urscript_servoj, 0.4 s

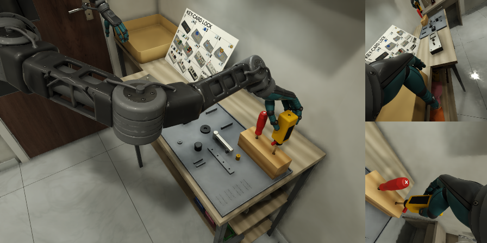R joints 77 64 -87 78 42 -56 21, 650 -567 219, -3 -54 -84, 100 -2 -2, 36, tips 15 20 124, 21 71 125, 5 71 125, -12 71 121. L joints 38 83 -57 101 115 -52 -64, 453 394 150, 0 0 -100, -42 91 0, 96, tips 15 12 123, 21 -106 124, 4 -106 125, -13 -107 122. Torso joints 418. Base. Camera 93 -871 783, 37 60 -71, 85 -53 -1
servoj([1.3400, 1.1128, -1.5150, 1.3534, 0.7365, -0.9700, 0.3672]) # right
rq_move(160) # right
set_thumb([0.015, 0.020, 0.124]) # right
set_index([0.021, 0.071, 0.125]) # right
set_middle([0.005, 0.071, 0.125]) # right
set_ring([-0.012, 0.071, 0.121]) # right
servoj([0.6642, 1.4465, -0.9875, 1.7583, 2.0138, -0.9028, -1.1183]) # left
rq_move(0) # left
set_thumb([0.015, 0.012, 0.123]) # left
set_index([0.021, -0.106, 0.124]) # left
set_middle([0.004, -0.106, 0.125]) # left
set_ring([-0.013, -0.107, 0.122]) # left
set_torso([0.418])
set_base([0.000, 0.000, 0.0000])

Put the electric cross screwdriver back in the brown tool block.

servoj([1.3232, 1.0932, -1.5690, 1.3230, 0.7108, -0.9161, 0.4221]) # right
rq_move(200) # right
set_thumb([0.015, 0.055, 0.112]) # right
set_index([0.020, 0.050, 0.119]) # right
set_middle([0.005, 0.060, 0.122]) # right
set_ring([-0.012, 0.066, 0.120]) # right
